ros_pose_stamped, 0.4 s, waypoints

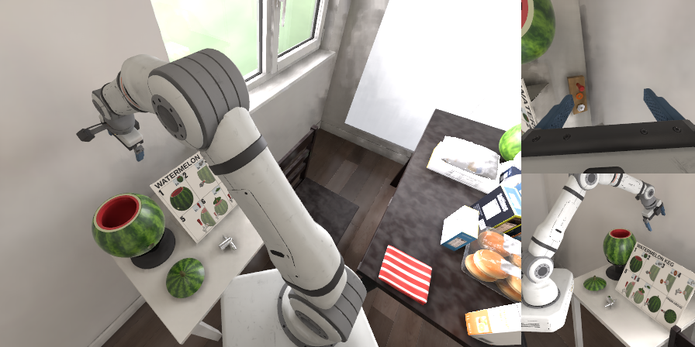R 585 478 366, 35 36 -87, 61 61 50, 110. Base. Head -10 50. Camera -2 136 837, 64 -11 -76, -17 -98 0
pose: {position: {x: 0.5855, y: 0.4781, z: 0.3661}, orientation: {x: 0.369, y: 0.892, z: 0.241, w: 0.098}}
gripper: {position: 0.1100}
base: {forward: 0.0000, left: 0.0000, turn_left: 0.000}
head: {pan: -0.174, tilt: 0.871}

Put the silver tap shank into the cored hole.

pose: {position: {x: 0.6269, y: 0.4209, z: 0.3651}, orientation: {x: 0.415, y: 0.872, z: 0.235, w: 0.111}}
base: {forward: 0.0038, left: -0.0017, turn_left: 0.074}
